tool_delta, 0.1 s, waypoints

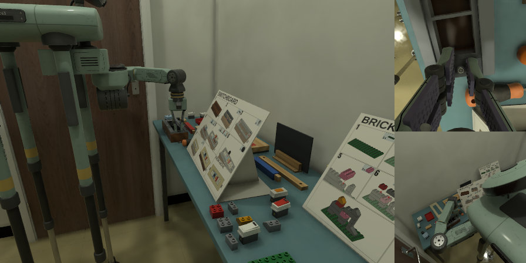R -96 357 1124, 0 100 0, 99 0 16, 14. Base. Camera 1184, 0 32 95, 100 1 0

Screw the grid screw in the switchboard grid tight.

R500500502500500472486 B500500500
